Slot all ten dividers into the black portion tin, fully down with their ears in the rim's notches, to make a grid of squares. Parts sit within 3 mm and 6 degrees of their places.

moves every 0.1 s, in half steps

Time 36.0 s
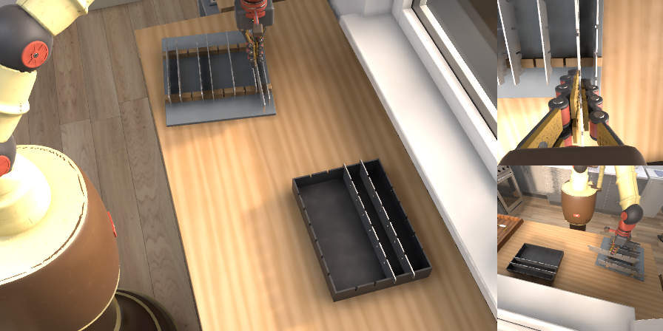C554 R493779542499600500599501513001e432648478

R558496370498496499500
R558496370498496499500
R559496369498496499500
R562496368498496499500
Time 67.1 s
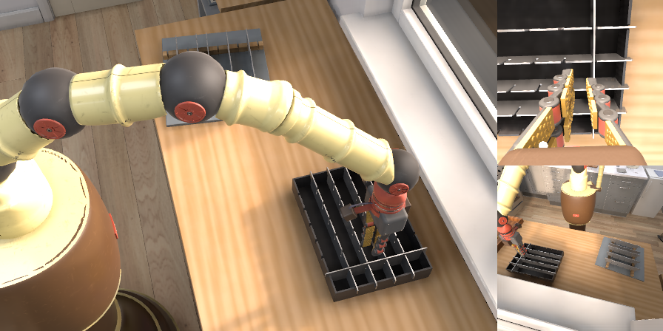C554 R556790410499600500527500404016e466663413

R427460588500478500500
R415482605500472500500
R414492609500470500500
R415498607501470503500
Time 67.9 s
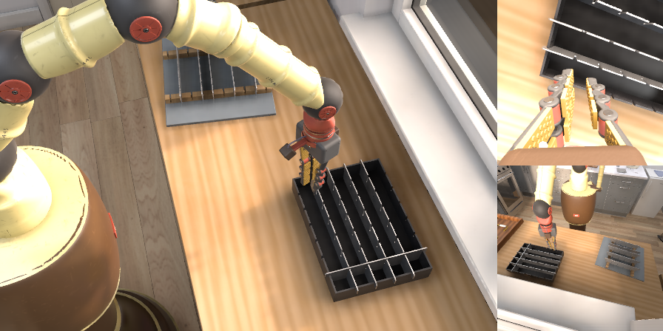C554 R523785451500600499561500421016e449642434

R413498606502470501500
R415496605500470500500
R415496605499472502500
R414498604501472503500
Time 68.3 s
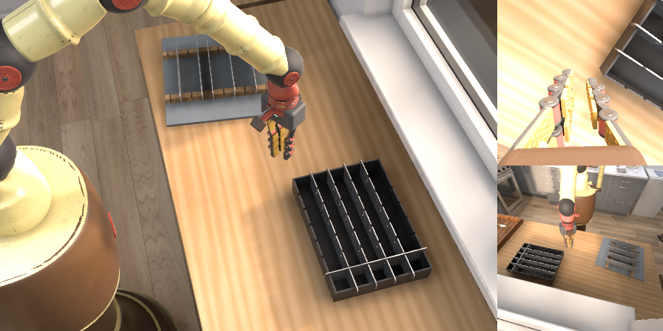C554 R508785470501600499574499433016e440638446

R415498605502472501500
R414498604502472501500
R414496604502470501500
R414496604503470503500
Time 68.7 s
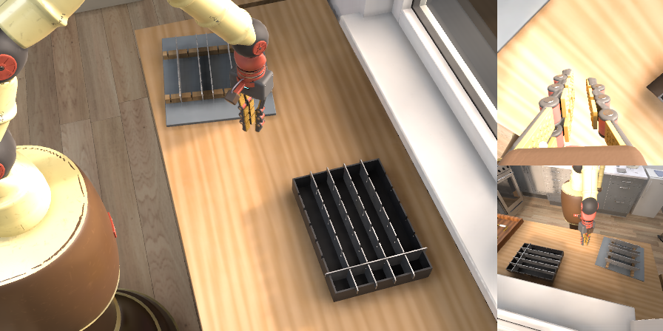C554 R489785495501600498587499451016e431636458

R415496605503470503500
R415496605502472501500
R415496605502472501500
R415496605502472501500
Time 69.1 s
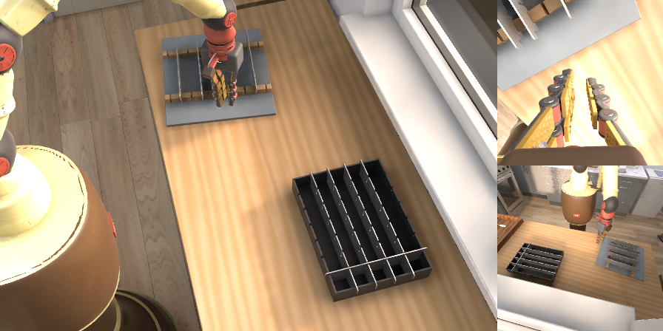C554 R472785516500600498595499470016e422636469

R416496603502470501500
R414496602502470501500
R415496605501472503500
R415496605503472503500
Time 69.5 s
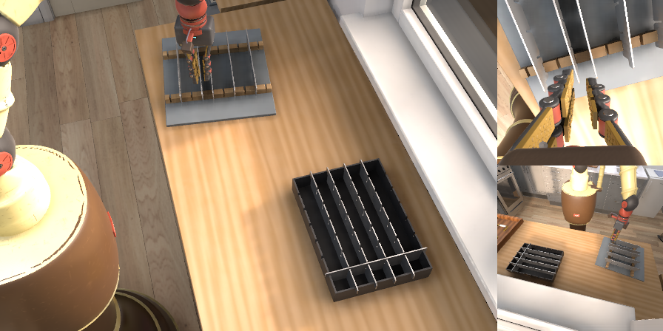C554 R455785538501600498600499490016e413638480

R417502601504472502500
R426506590502474501500
R440512574502480501500
R462518547502486501500
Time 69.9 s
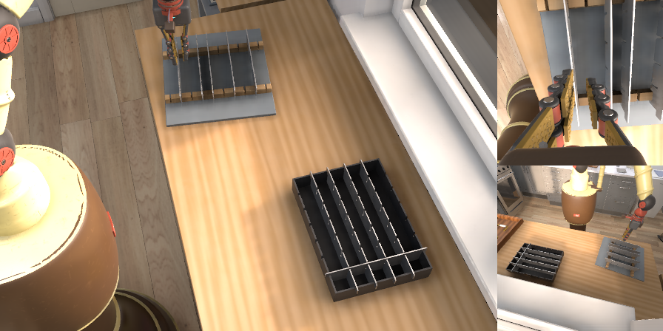C554 R440787556500600498600500508016e405643490

R480520522
R494512504
hold
hold
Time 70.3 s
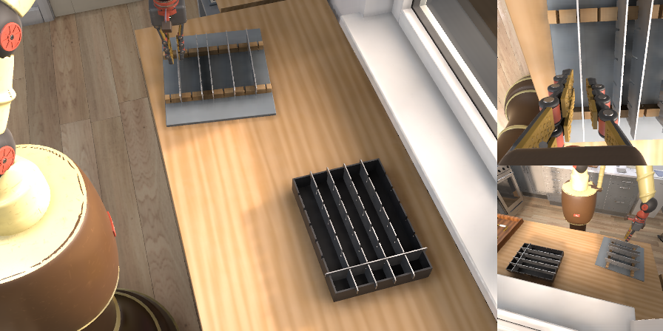C554 R438790560500600499599500511016e404646493

hold
hold
hold
hold
R502496494
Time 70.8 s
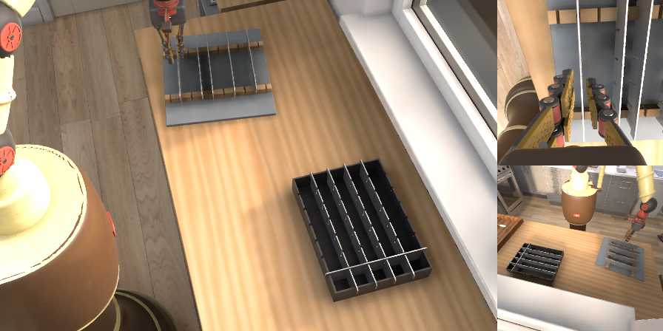C554 R438790560500600499599500511016e405646493

hold
hold
hold
R499502497
R499510497
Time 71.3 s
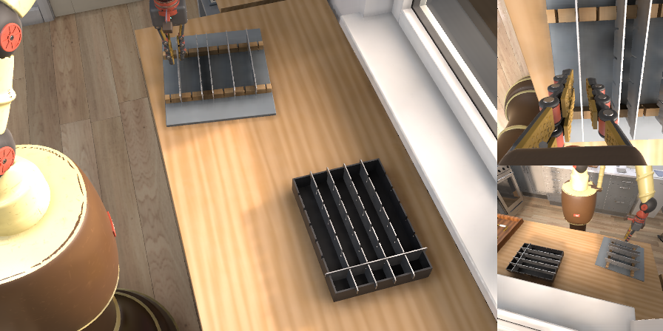C554 R438791559500600499599500511016e405646493

R499522497
R499528497
R499526497
R499516497
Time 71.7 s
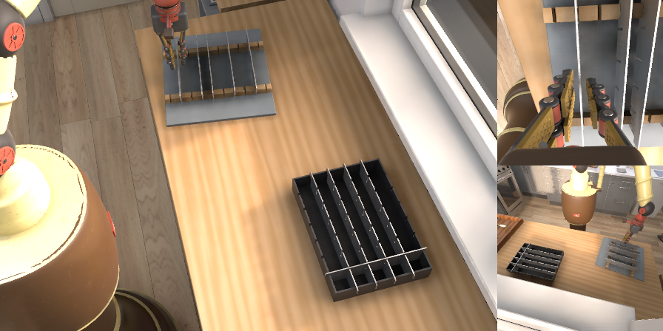C554 R438796559500600499599500511016e406649495

R497506497
hold
R499496497
R499496497500498500484
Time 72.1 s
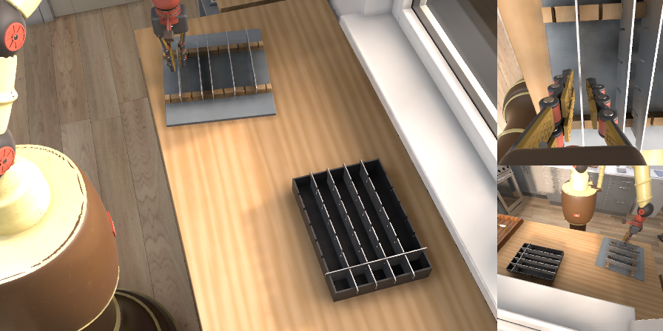C554 R438798559500600499599500511016e406650495

hold
R499496497
hold
hold
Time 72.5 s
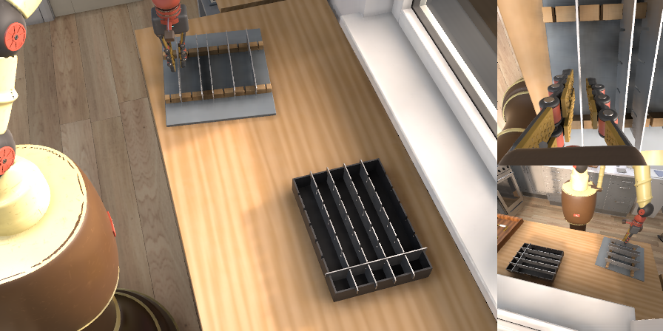C554 R438798559500600499599500512014e406650495

hold
hold
hold
hold
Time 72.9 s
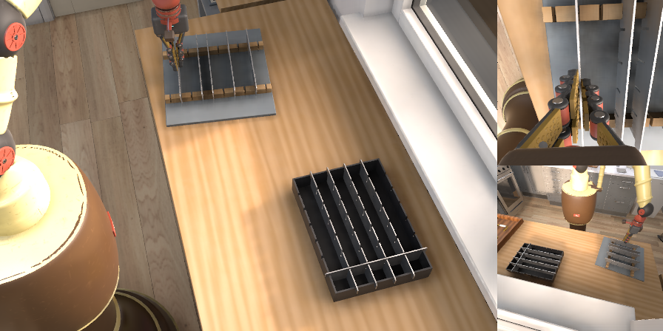C554 R438798559500600499599500512002e406650495

hold
hold
hold
R499484497
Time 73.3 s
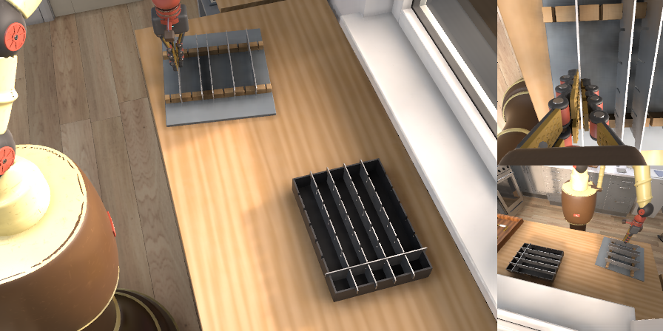C554 R438798559500600499599500512001e406650495

R499466497
R499438497
R502416490500502500500
R522408470500508500500
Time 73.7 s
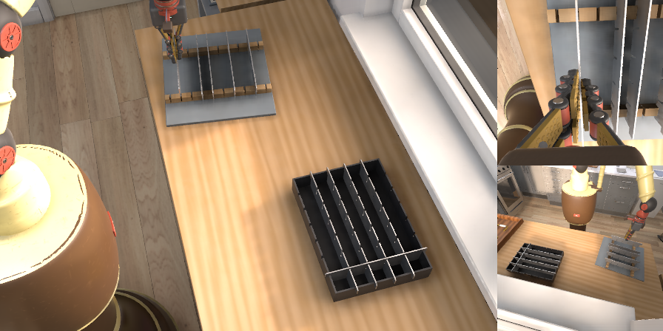C554 R438788559500600499599500511001e404644491

R545418441500516500500
R570448413499524502500
R584474397499528502500
R587492389497530501500
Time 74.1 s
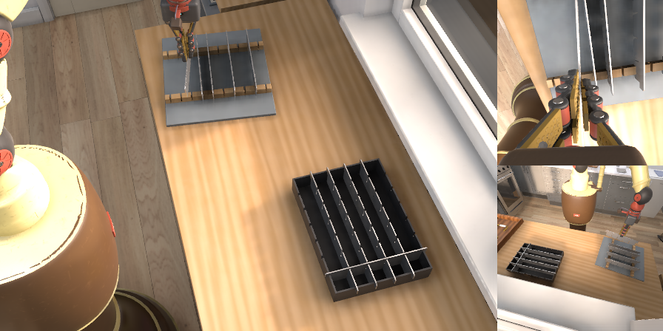C554 R450777544499600500600501496001e409634479

R588494392498532499500
R586496391499532497500
R586496391499530497500
R587496389498530499500
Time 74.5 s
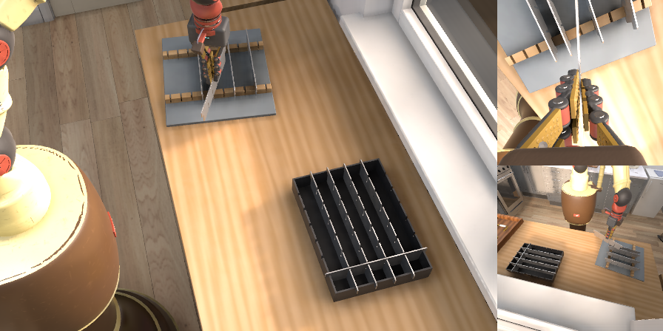C554 R468776523499600500597501475001e417632468

R589496390498530499500
R589498390498530499500
R587498389499532497500
R587496389499532497500
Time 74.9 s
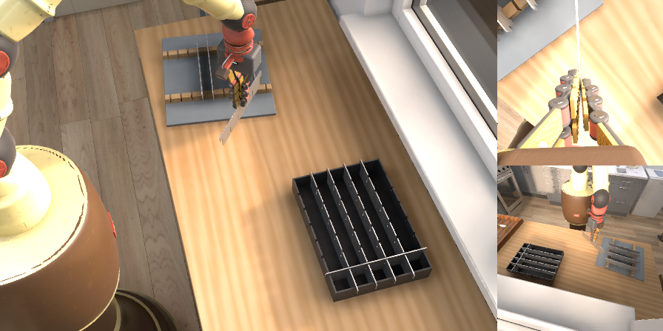C554 R486776501499600500589501455001e426631457

R587496389498530499500
R587496389498530499500
R589498390496530498500
R589498390497532497500
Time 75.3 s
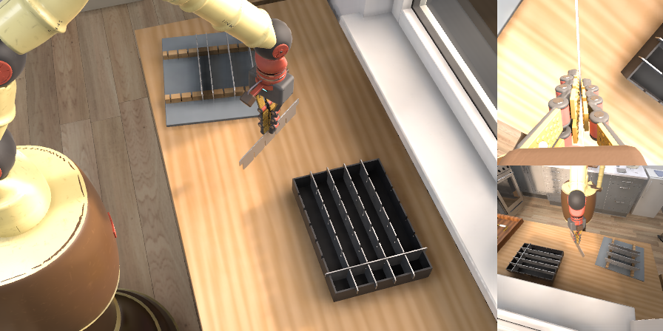C554 R504776479498600500577501437001e435633447

R589496390499532497500
R589496390499530497500
R589496390498530499500
R589498390498530499500
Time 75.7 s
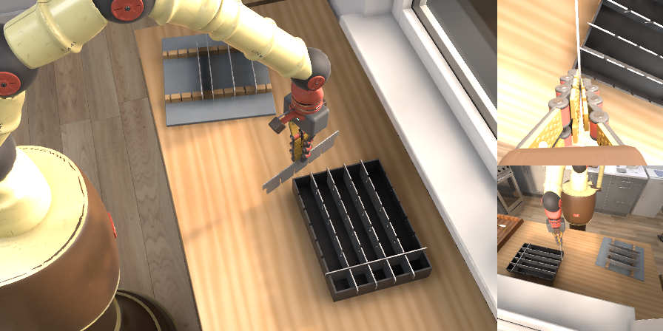C554 R521776457498600500562501422001e445638436

R589496390499530497500
R586496391499530497500
R586496391499532497500
R588500392498532499500
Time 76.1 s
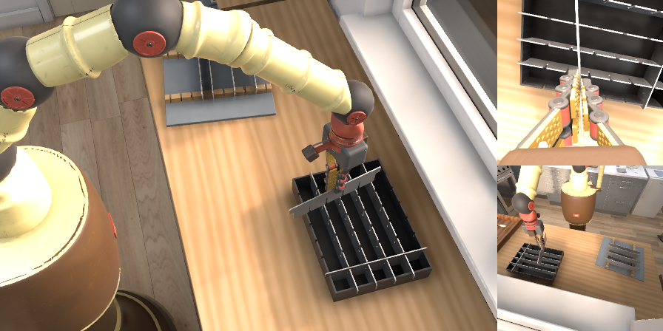C554 R539776435498600500544501410001e454645425

R585506395498530499500
R571520411499524497500
R555532432499520497500
R529536463
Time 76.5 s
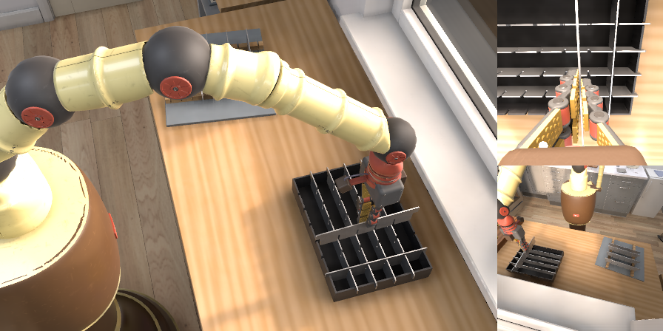C554 R553780418498600501528501404001e464658416

R510530487
R499514502499500497500
hold
hold
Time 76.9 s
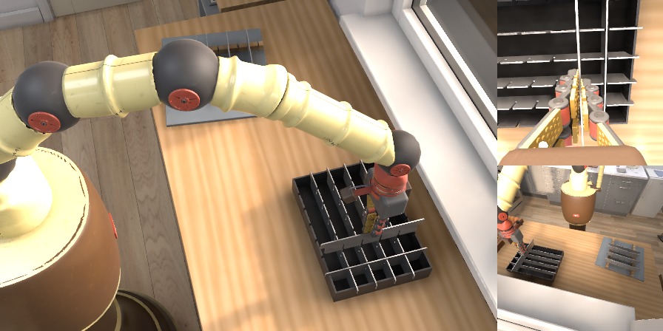C554 R556785415499600500525500403001e465661415

hold
hold
R497498501
hold
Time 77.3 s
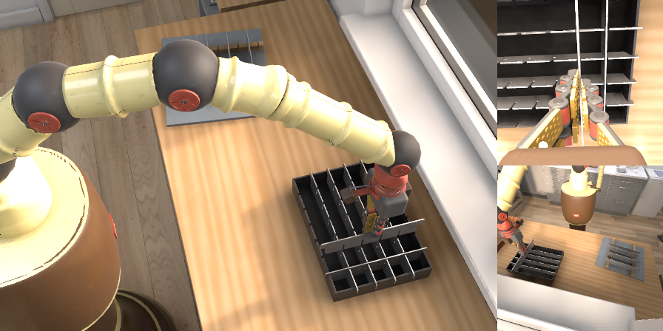C554 R557785415499600500525500403001e466662415

R494496504
hold
R496496505
hold
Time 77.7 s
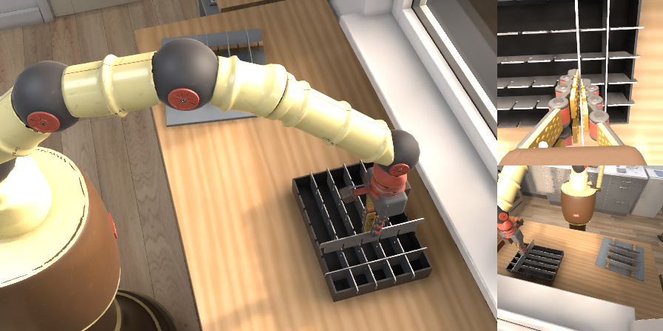C554 R556785415499600500525500403001e465661415

Re512504503
hold
R496498500
R496504500
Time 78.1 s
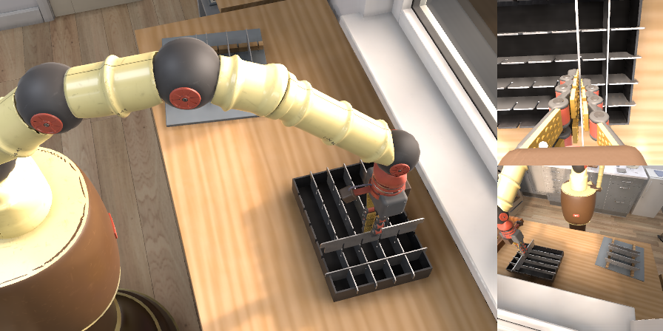C554 R556786415499600500525500403001e466661415

R496516500
R497530501
R497538501
R497532501
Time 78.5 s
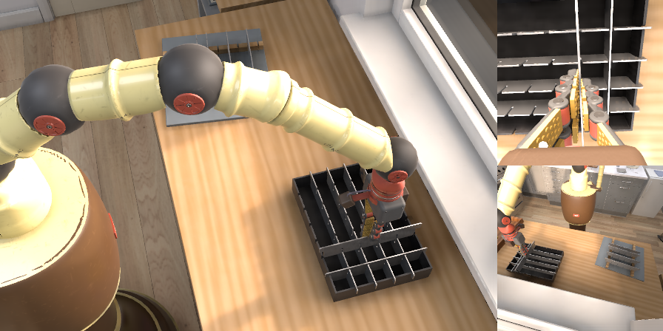C554 R556792415498600500525500403001e468665415

R497522503501500498500
R497516503
R496516500
R497516503
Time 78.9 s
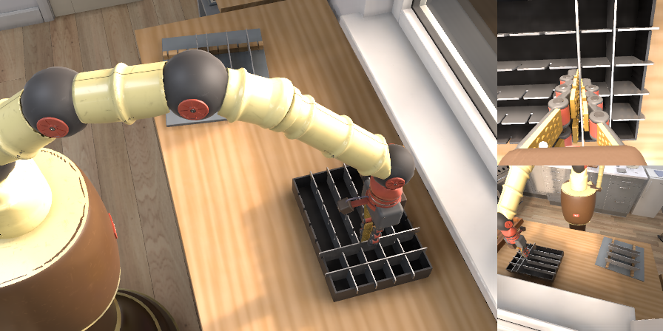C554 R556796415499600500525500403001e469667415

R497512503500500500514
R497504503500500500503
hold
hold
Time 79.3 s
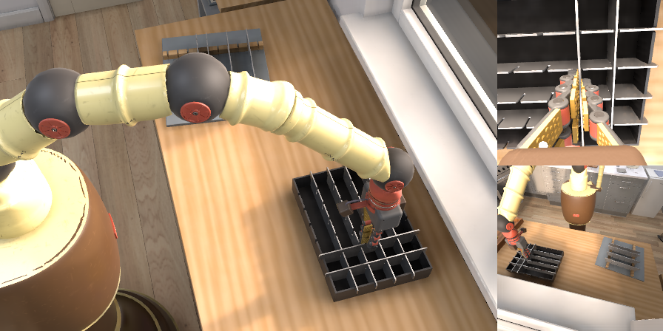C554 R556798415499600500525500403003e469669415

hold
hold
hold
R496488500500500500507
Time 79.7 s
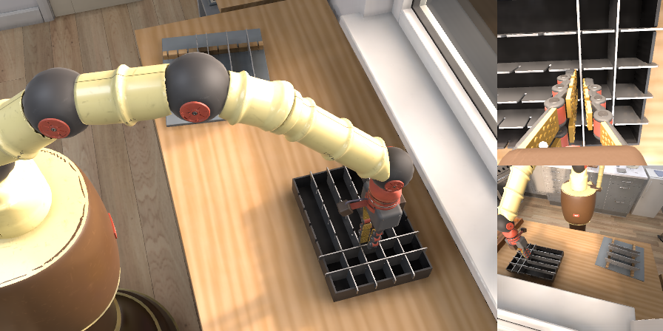C554 R556798416499600500525501403008e469669415

R494480504500500500508
R494482513
R492494523
R492508518
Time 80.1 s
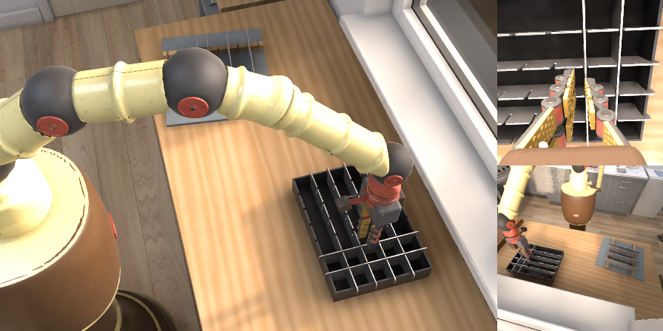C554 R555796418499600500525501403016e468667417

R494514508
R497510501
hold
hold
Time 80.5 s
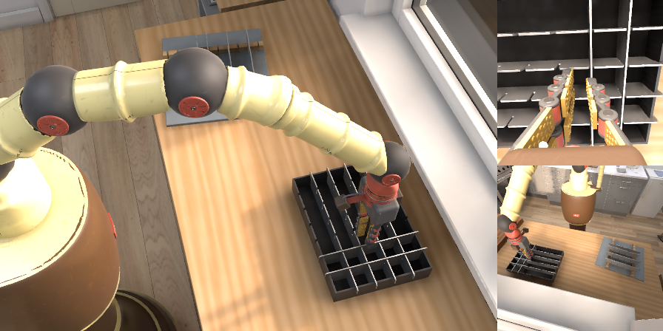C554 R555798419499600500525501403016e469668417

R498490499
R495474502
R486446518498496499500
R468428539498490499500
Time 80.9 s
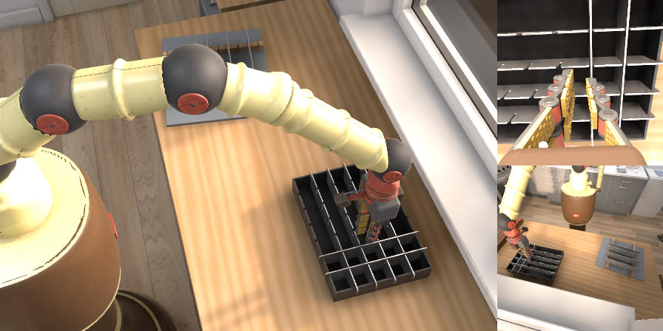C554 R555794420499600500526500403016e467664418

R445438572500480500500
R425462598500472500500
R415486616500468500500
R416494619499466502500
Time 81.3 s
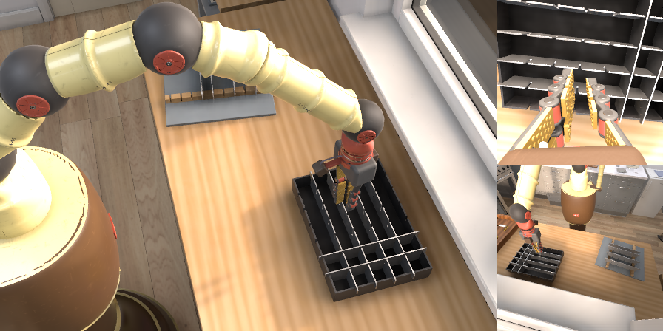C554 R544786434500600500539500408016e458651427

R415498616501466503500
R416498614502466501500
R414496613502466501500
R413496615500466500500
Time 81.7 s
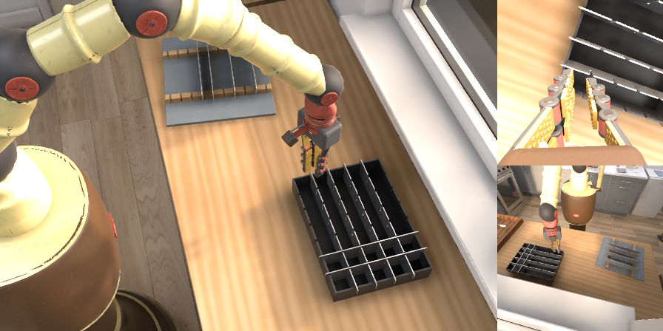C554 R527786458500600499560500420016e450644439

R415496616499468502500
R415498616501468503500
R416498614502466501500
R415498611502466501500
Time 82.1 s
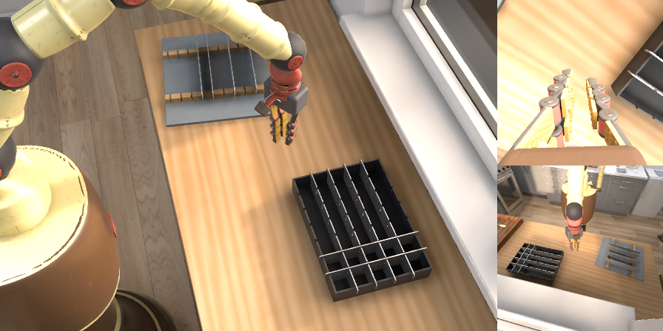C554 R510786482500600499577499436016e441641452

R417494612502466501500
R417496612501468503500
R416496614501468503500
R416498614504466502500
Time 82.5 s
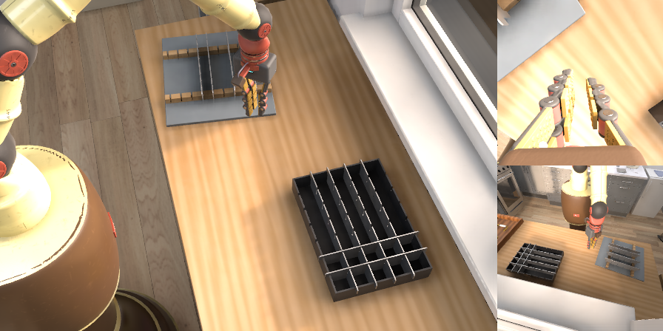C554 R491786508500600498591499458016e432640464

R416496614504466502500
R415496611502466501500
R417496612502468501500
R417498612502468501500
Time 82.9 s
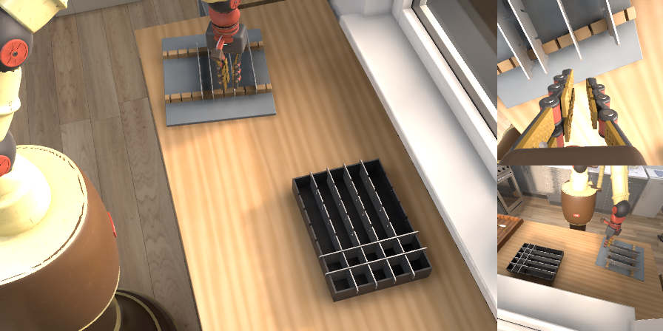C554 R474786531500600499598499481016e423641476

R417496612502466501500
R419498611502466501500
R425506598502470501500
R438514582502476501500
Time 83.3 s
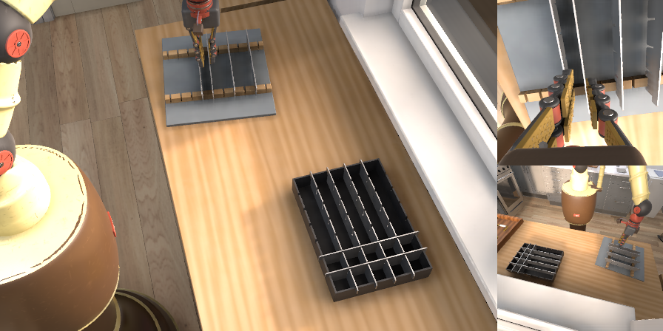C554 R458786554501600498600499503016e414646488

R460518552504484502500
R480518526
R493512506502498501500
hold
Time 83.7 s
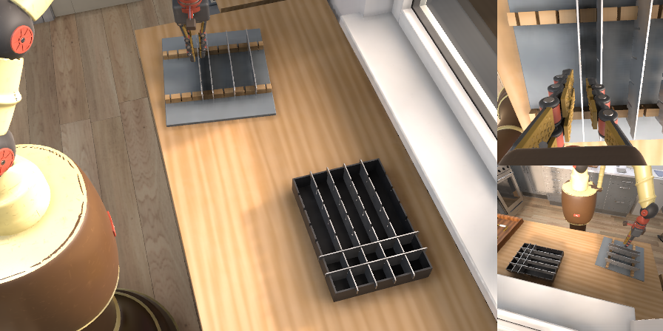C554 R452791561500600499599500511016e412650493

hold
R499494497502500501500
hold
hold
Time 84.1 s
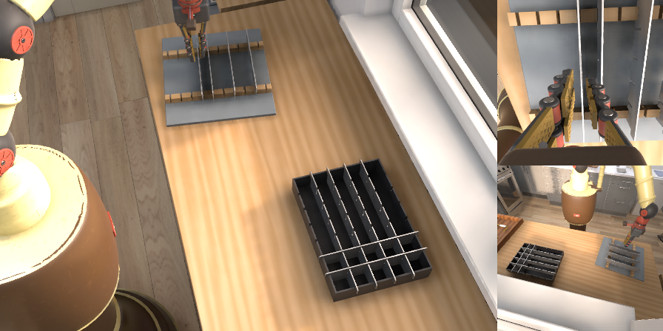C554 R452791561500600499599500511016e412650493

R501502498
R499510497
R499522497
R499528497
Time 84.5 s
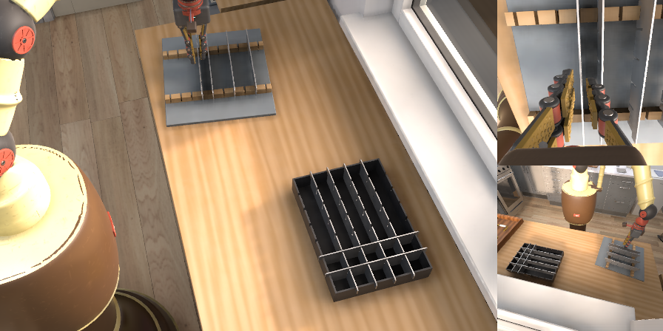C554 R453793561500600499599500511016e413652494

R499526497
R497518497
Re510512517
hold
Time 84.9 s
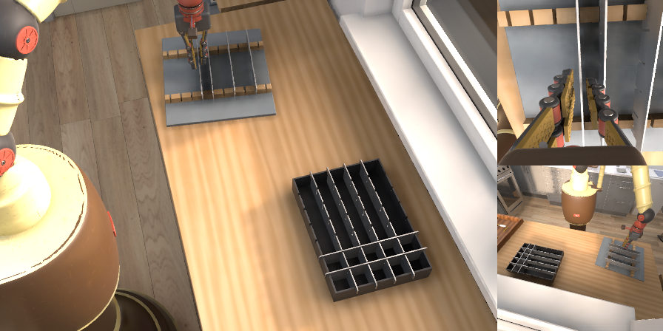C554 R452798562500600499599500511016e414654496

hold
R500498496500500500484
hold
hold
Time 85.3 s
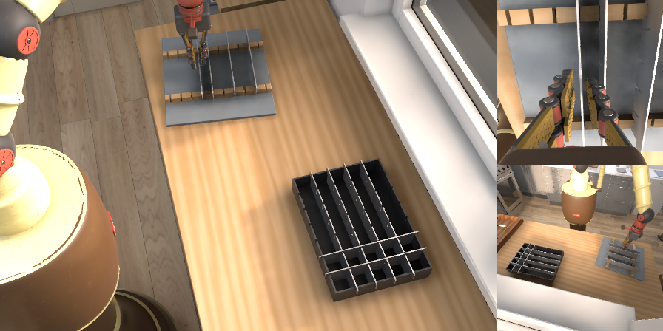C554 R452798561500600499599500511016e414654496

hold
hold
hold
hold
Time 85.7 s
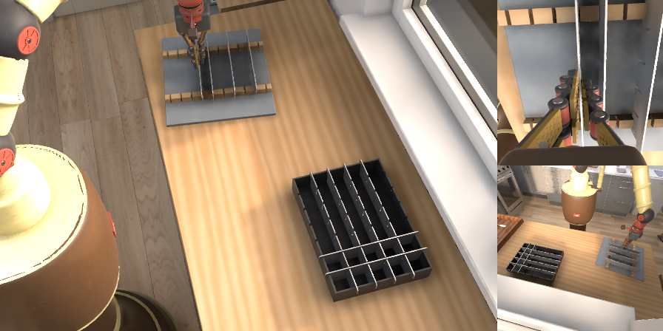C554 R453798561500600499599500511002e414654496

hold
hold
R499494497
R500494496
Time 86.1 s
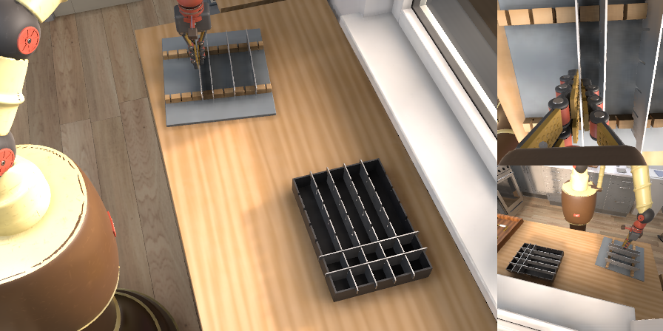C554 R453798561500600499599500511001e414654496

R501492494
hold
hold
hold
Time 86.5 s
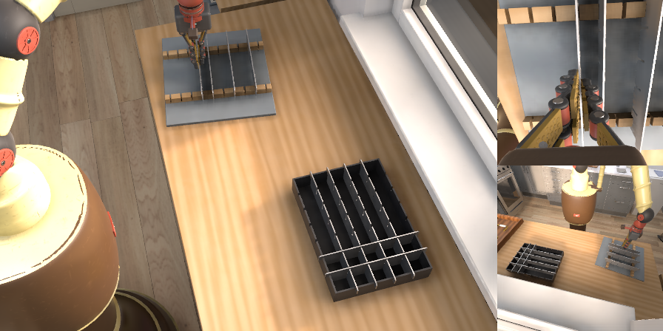C554 R453797561500600499599500511001e414654495

R499484497
R499468497
R499440497
R501420492500502500500
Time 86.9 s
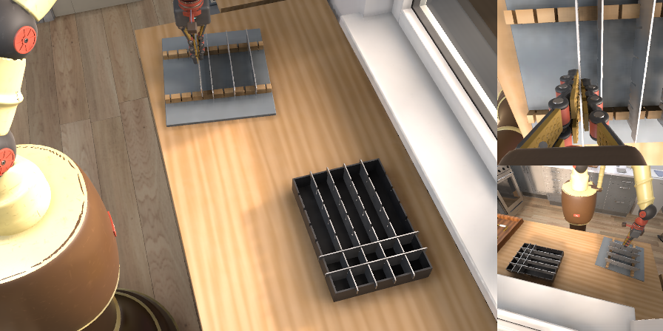C554 R453790561500600500599500511001e413650494

R517408470500508500500
R538418442500516500500
R561444413499524502500
R576472395499530502500
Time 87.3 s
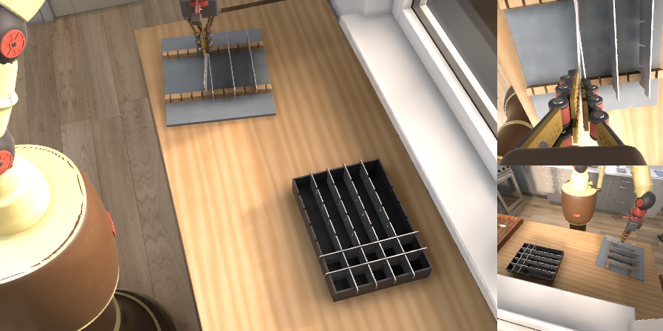C554 R462776549499600500600501498001e414639484

R581492389497534501500
R581496389498534499500
R580494391498534499500
R579496388499532497500
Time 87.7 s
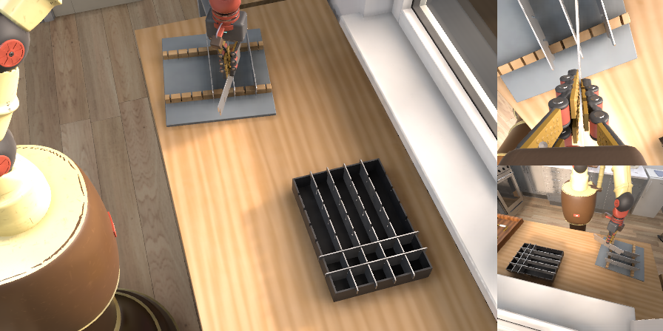C554 R476776529499600500597501478001e422636472

R579496388499532497500
R581496387498534499500
R583494388498534499500
R581496389498534499500
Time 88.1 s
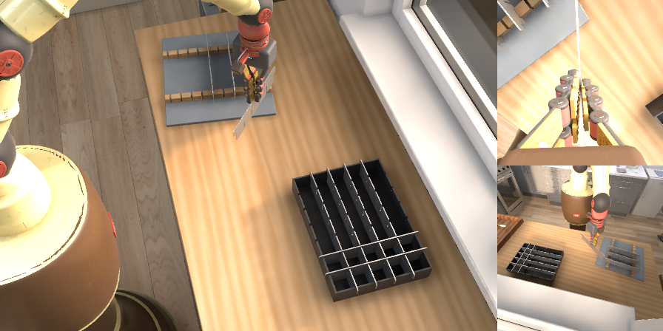C554 R495776504499600500588501453001e430635461

R581498389499532497500
R581496389499532497500
R581496389498534499500
R581494389498534499500
